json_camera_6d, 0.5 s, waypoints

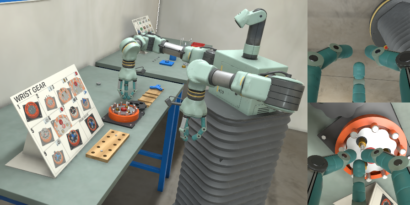R -133 -31 1510, -10 91 39, 14 40 -90, 7, tips 0 -12 147, 11 6 147, -8 5 147. L 126 119 1124, -10 91 39, -32 -40 86, 21, tips 0 18 146, 16 -9 147, -16 -9 147. Base. Camera 676, 11 -91 -39
{"right": {"position": [-0.133, -0.031, 1.510], "rotation": [0.984, 0.034, 0.173, 0.145, 0.404, -0.903], "gripper": 0.007, "thumb": [0.000, -0.012, 0.147], "index": [0.011, 0.006, 0.147], "middle": [-0.008, 0.005, 0.147]}, "left": {"position": [0.126, 0.119, 1.124], "rotation": [-0.943, 0.033, -0.331, -0.316, -0.403, 0.859], "gripper": 0.021, "thumb": [0.000, 0.018, 0.146], "index": [0.016, -0.009, 0.147], "middle": [-0.016, -0.009, 0.147]}, "base": [0.000, 0.000, 0.000]}

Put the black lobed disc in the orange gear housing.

{"right": {"position": [-0.113, -0.043, 1.546], "rotation": [0.845, -0.129, 0.518, 0.525, 0.384, -0.760], "gripper": 0.103, "thumb": [0.000, -0.063, 0.146], "index": [0.054, 0.031, 0.146], "middle": [-0.054, 0.031, 0.146]}, "left": {"position": [0.126, 0.119, 1.124], "rotation": [-0.943, 0.034, -0.331, -0.316, -0.403, 0.859], "gripper": 0.021, "thumb": [0.000, 0.018, 0.146], "index": [0.016, -0.009, 0.146], "middle": [-0.017, -0.009, 0.146]}, "base": [0.000, 0.000, 0.000]}
